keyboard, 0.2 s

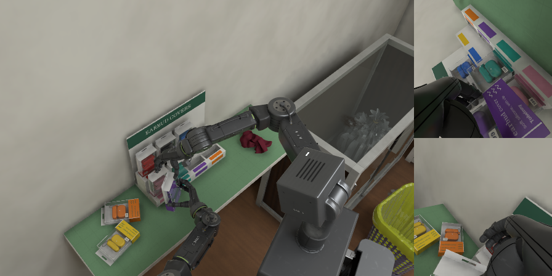R -113 1101 769, -12 96 -25, -92 -2 39, 55, tips 12 6 105, 18 74 106, 4 73 106, -10 74 102, -22 73 92. L -87 1217 757, -93 16 33, -33 -1 -94, 81, tips 11 12 102, 18 -87 105, 3 -83 106, -10 -83 102, -23 -82 89. Base. Camera 2207, 2 76 65, 100 -3 0

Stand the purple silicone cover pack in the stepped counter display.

R> d4 f25 s5 i1 q3 j3 L> x11
